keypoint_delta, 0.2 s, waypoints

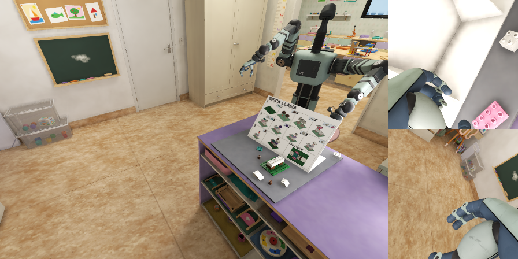R 378 419 1366, 0 100 1, -97 0 24, 47, tips 13 9 104, 20 69 105, 5 69 105, -8 34 55. L 745 656 913, 0 100 0, 96 0 26, 28, tips 13 -11 91, 13 -66 91, 5 -37 62, -8 -34 56. Base. Camera 752, -2 55 84, 100 3 0

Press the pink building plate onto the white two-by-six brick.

R500500500505500499496500502t500500500i500500500m500501500r500500500 L499526496503501499494500499t500499499i500499500m500500500r500500501 B500500500
